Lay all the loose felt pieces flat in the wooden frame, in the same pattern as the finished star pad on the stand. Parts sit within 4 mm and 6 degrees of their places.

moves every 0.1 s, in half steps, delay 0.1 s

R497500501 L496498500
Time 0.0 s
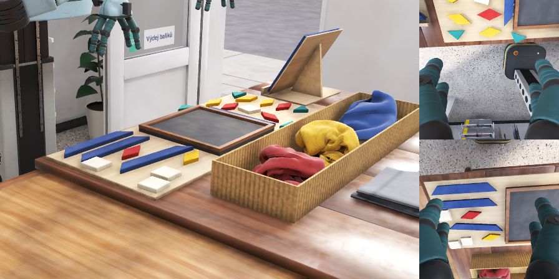C520 R441585662500600500563500577112t519434631i519566631m481566631r481434631e381556622 L509565752500600500437500422112t519566631i519434631m481434631r481566631e472542811

B504504501
B513513503
B524524505
R509502500 B532531506
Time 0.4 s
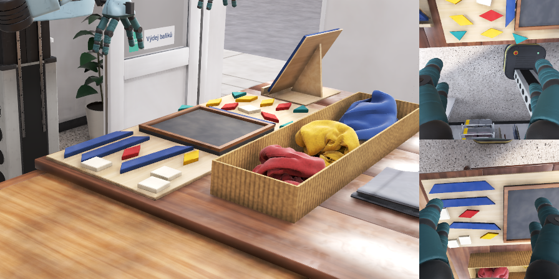C520 R445585662500600500563500578112t519434631i519566631m481566631r481434631e385556622 L512564753500600500437500422112t519566631i519434631m481434631r481566631e475542811

B533533506
B528528506
B518518504
hold
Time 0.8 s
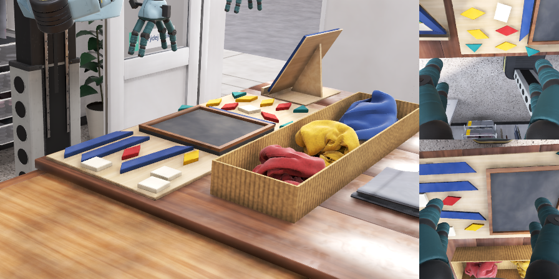C520 R468586666499600500562501579112t519434631i519566631m481566631r481434631e405556625 L533566758499600500439499421112t519566631i519434631m481434631r481566631e492542815

B501501500
R487496499
B501501500
B503502500
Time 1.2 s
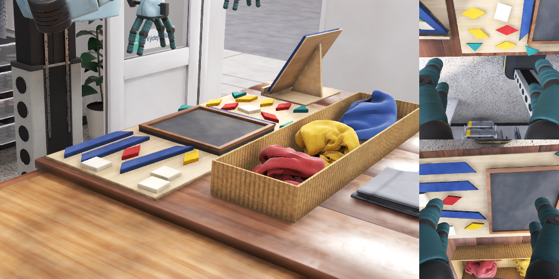C520 R466585666500600500562500579112t519434631i519566631m481566631r481434631e408556624 L531564757500600500439500421112t519566631i519434631m481434631r481566631e494542816

B504504501
B504504501
B504504501
R492498499 B505505501
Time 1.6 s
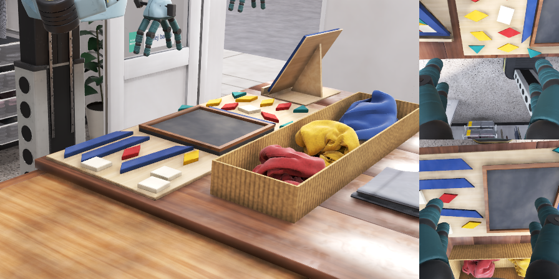C520 R470585666499600500561500579112t519434631i519566631m481566631r481434631e411556625 L535565758499600500439500421112t519566631i519434631m481434631r481566631e496542816

B505505501
B506506501
B506506501
B507507501
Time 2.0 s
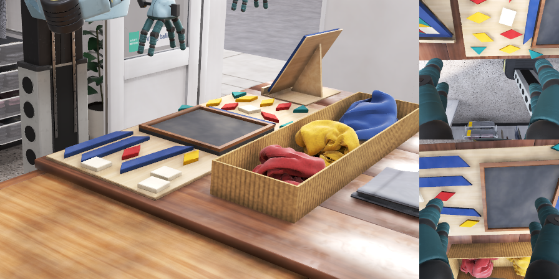C520 R473585667500600500561500579112t519434631i519566631m481566631r481434631e414556625 L538565759500600500439500421112t519566631i519434631m481434631r481566631e499542817

B507507502
B507507502
B507507501
B508507501
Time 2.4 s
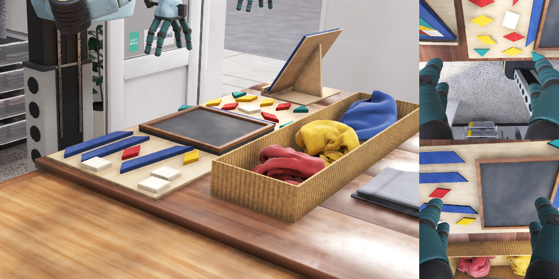C520 R478585668500600500561500579112t519434631i519566631m481566631r481434631e419556626 L542565760500600500440500420112t519566631i519434631m481434631r481566631e503542818

B508508502
B508508502
B508508501
B508507501
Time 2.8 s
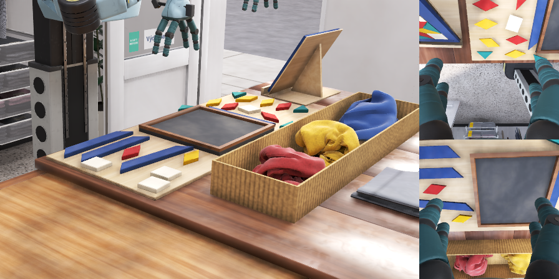C520 R483585669500600500560500580112t519434631i519566631m481566631r481434631e424556627 L547565762500600500440500420112t519566631i519434631m481434631r481566631e507542819

B507507502
L496498498 B507507502
B507507501
B507507501
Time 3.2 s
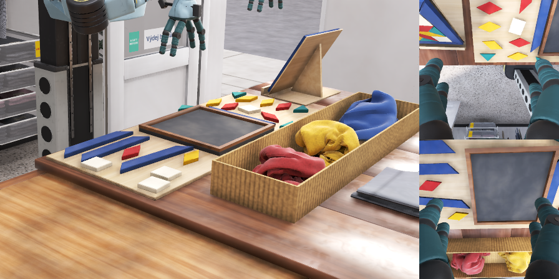C520 R487585670500600500560500580112t519434631i519566631m481566631r481434631e429556627 L551565763500600500440500420112t519566631i519434631m481434631r481566631e511542820

B506506501
B506506501
B506505501
B505505501
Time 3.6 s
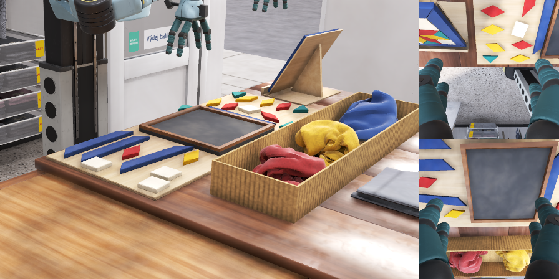C520 R491585670500600500560500580112t519434631i519566631m481566631r481434631e433556628 L555565764500600500440500420112t519566631i519434631m481434631r481566631e515542821

B504504501
B504504501
B503503501
B503503501
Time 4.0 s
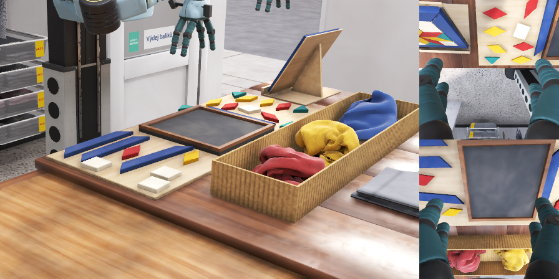C520 R494585671500600500560500580112t519434631i519566631m481566631r481434631e436556628 L557565764500600500441500419112t519566631i519434631m481434631r481566631e517542821

hold
B501501500
hold
hold
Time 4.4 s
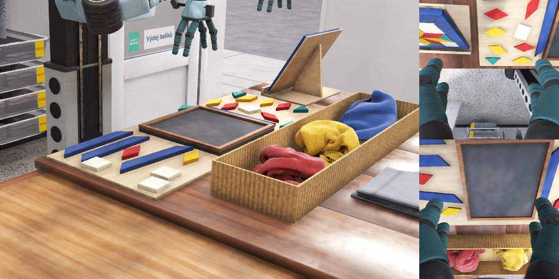C520 R495585671500600500559500580112t519434631i519566631m481566631r481434631e437556628 L558565765500600500441500419112t519566631i519434631m481434631r481566631e518542822

hold
hold
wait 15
R496502498 L496500500
R496512498e502512501 L496512500e502516496
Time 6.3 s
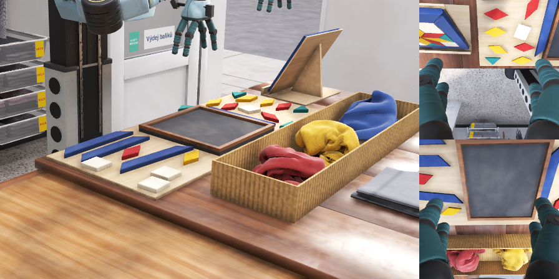C520 R495585671500600500559500580112t519434631i519566631m481566631r481434631e437556629 L558565765500600500441500419112t519566631i519434631m481434631r481566631e518542822

R497530501e502530501 L496528500e503534497
R497546501e502548501 L498546499e502550496
R498558499e500556500 L498558499e500556500
R498560499e500558500 L498560499e500556500
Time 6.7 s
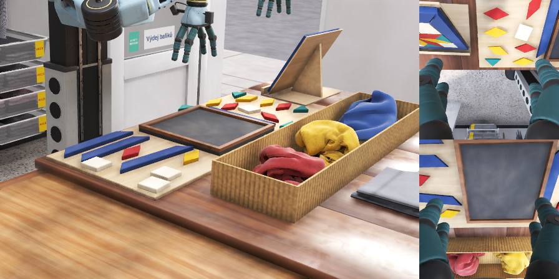C520 R495591671500600500559500580112t519434631i519566631m481566631r481434631e437561629 L558571765500600500441500419112t519566631i519434631m481434631r481566631e518546822

R496554498e500556500 L496554500e501560498
R496540500e502546501 L496538500e504552495
hold
hold
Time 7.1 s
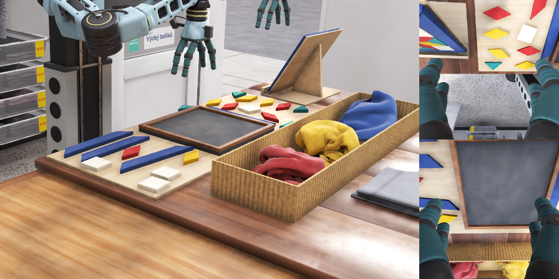C520 R495600671500600500559500580112t519434631i519566631m481566631r481434631e437570628 L558580765500600500441500419112t519566631i519434631m481434631r481566631e518556822

hold
hold
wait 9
L498500499
L504508491497492501500
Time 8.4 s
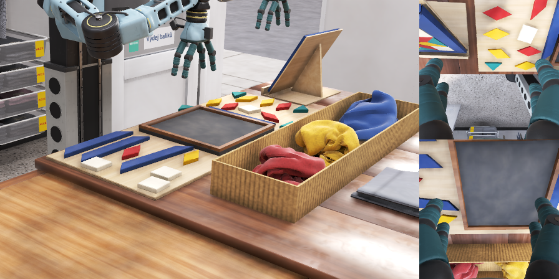C520 R495600671500600500559500580112t519434631i519566631m481566631r481434631e437571628 L558580765500600500441500419112t519566631i519434631m481434631r481566631e518557822

L515524470493476506500
L531548439489452510500e530538456
L544574404486430516500e545548428
L551596369489410519500e551554402
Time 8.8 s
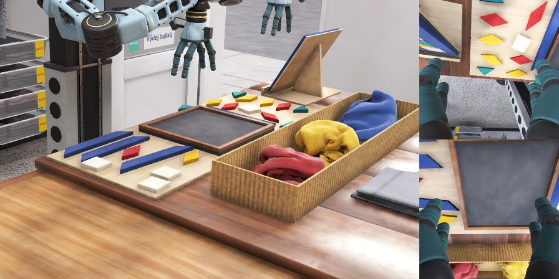C520 R495600671500600500559500580112t519434631i519566631m481566631r481434631e437571629 L562585758496600495456494410112t519566631i519434631m481434631r481566631e521560818

L546614339497396523500e555552375
L535622316505388519500e548548355
L519622307514388513500e539536342
L504612312521392503500e525522338
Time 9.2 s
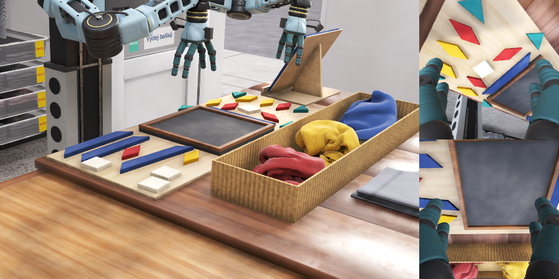C520 R495600671500600500559500580112t519434631i519566631m481566631r481434631e437571628 L570605731486598489517492402112t519566631i519434631m481434631r481566631e530569798

L495594327523402493500e510510347
L492570354521416483500e498502364
L491548387516434479500e493494392
L492528422511454481500e491490426
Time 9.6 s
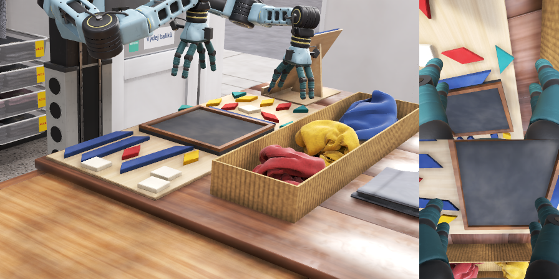C520 R495600671500600500559500580112t519434631i519566631m481566631r481434631e437571629 L570621703492600497566503425112t519566631i519434631m481434631r481566631e533572772

L495514456506472487500
hold
hold
hold
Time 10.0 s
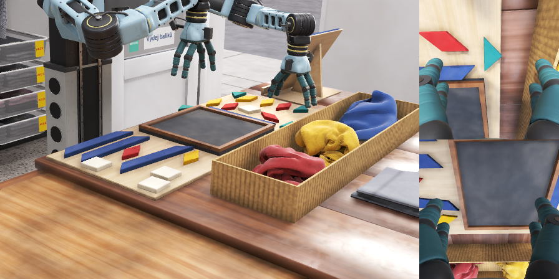C520 R495600671500600500559500580112t519434631i519566631m481566631r481434631e437571629 L569624695499600501578501437112t519566631i519434631m481434631r481566631e532571762

hold
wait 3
L495498502
hold
hold
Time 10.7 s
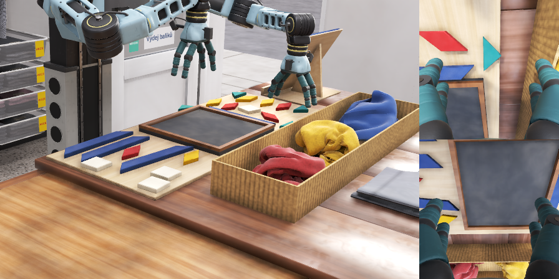C520 R495600671500600500559500580112t519434631i519566631m481566631r481434631e437571629 L569624695500600500578500437112t519566631i519434631m481434631r481566631e532571762

L497498501
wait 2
R490504493500492500500t500512500i500488500m500488500r500512500 L498500499t500488500i500512500m500512500r500488500
R479512484500484500500e476494481 L497506501
R459526469500466500500t500511500i500489500m500489500r500511500e450482460 L497514501t500489500i500511500m500511500r500489500
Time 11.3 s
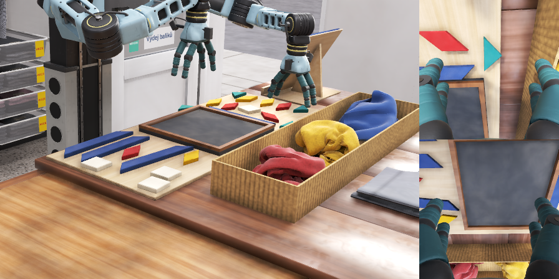C520 R495600671500600500559500581111t519437632i519564632m481564632r481436632e437571628 L569624695500600500578501437111t519563631i519436631m481436631r481564631e532571762

R442540453500450500500t500510499i500490499m500490499r500510499e425472447 L497524501t500489499i500510499m500510499r500490499
R421556435500432500500t500511500i500490500m500490500r500510500e396468439 L497532501t500489498i500511500m500511500r500489500
R407566424500420500500t500511500i500489500m500489500r500511500e374478443 L497538501t500489493i500511495m500511495r500489495
R396572418500412500500t500512500i500489500m500489500r500511500 L497542501499500497500t500485485i500512489m500512489r500488489
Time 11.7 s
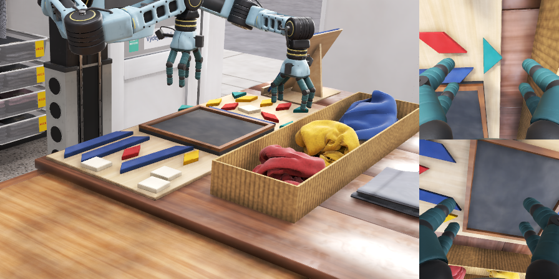C520 R486607664500600500535500594081t519452631i519549631m481549631r481451631e425568620 L569628695499600500578501437080t519547631i519451631m481451631r481549631e532572762

R394574414499408502500t500511500i500489500m500489500r500511500 L499544502t500484483i500517482m500517482r500483482
R394576414499406502500t500512500i500489500m500489500r500511500 L499544502t500488486i500514484m500514484r500485484
R394576414499406502500t500505500i500489500m500489500r500511500 L499542502t500491491i500511488m500511488r500489488
R395574417499408502500t500505500i500495500m500495500r500505500 L499536502t500497497i500509493m500509493r500492493
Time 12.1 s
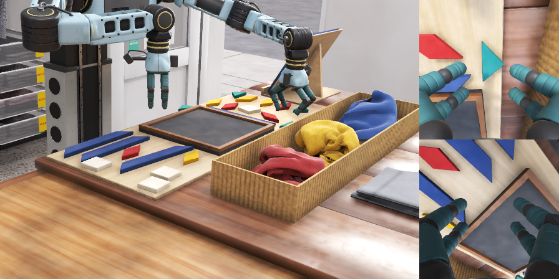C520 R469620649501600500482500598055t519466631i519537631m481537631r481463631e400567614 L569635695500600500578500437044t519529613i519469617m481469617r481531617e531575762

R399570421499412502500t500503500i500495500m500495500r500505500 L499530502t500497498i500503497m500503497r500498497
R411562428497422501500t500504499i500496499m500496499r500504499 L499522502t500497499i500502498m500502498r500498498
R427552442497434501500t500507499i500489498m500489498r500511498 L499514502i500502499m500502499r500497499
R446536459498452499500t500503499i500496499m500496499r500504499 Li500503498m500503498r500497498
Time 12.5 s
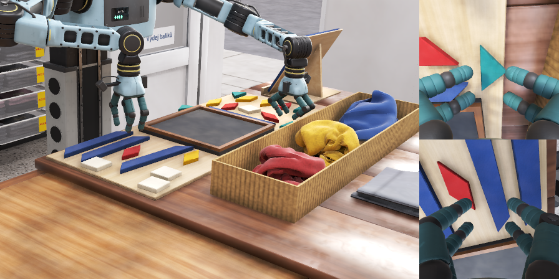C520 R452632635500600500435500576043t519471631i519530631m481530631r481470631e378564616 L569641695500600500578500437032t519524609i519475610m481475610r481525610e530577760

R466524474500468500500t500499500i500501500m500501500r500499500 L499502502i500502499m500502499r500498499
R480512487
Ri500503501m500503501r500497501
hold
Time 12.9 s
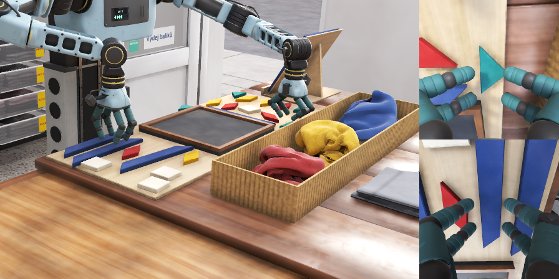C520 R444638629500600501419500559038t519473631i519527631m481527631r481473631e371562618 L569642695500600500578500437029t519522609i519477609m481477609r481523609e529578760

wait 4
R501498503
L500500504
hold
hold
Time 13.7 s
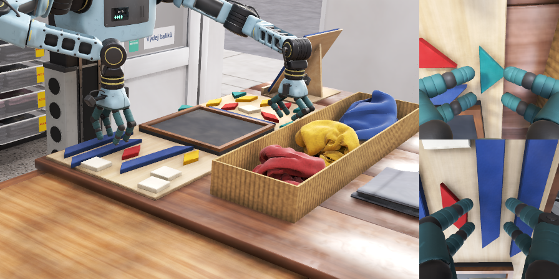C520 R444638629500600500419500559040t519472631i519528631m481528631r481472631e371562618 L570642695501600500578500437029t519522609i519477609m481477609r481523609e529578760

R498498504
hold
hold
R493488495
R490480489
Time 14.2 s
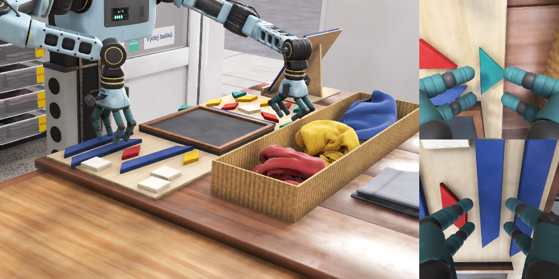C520 R444637629500600500419500559040t519472631i519528631m481528631r481472631e371562618 L570642695501600500578500437029t519522609i519477609m481477609r481523609e529578760

R481482479
R474492474 L497498501
R474506474
R478516480
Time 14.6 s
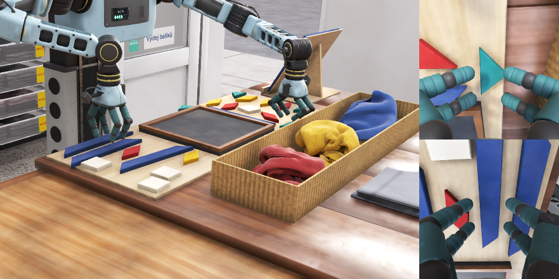C520 R442635626500600500419500559040t519472631i519528631m481528631r481472631e368560619 L570642695500600500578500437029t519522609i519477609m481477609r481523609e529578760

R487514490
R495508498497500501500
hold
hold
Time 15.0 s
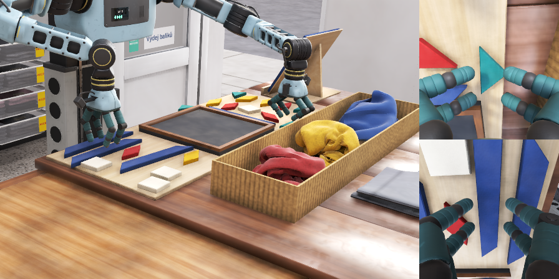C520 R439637623500600500419500559040t519472631i519528631m481528631r481472631e366559620 L570642695501600500578500437029t519522609i519477609m481477609r481523609e529578760

hold
R499516502
R499534502
R499536502
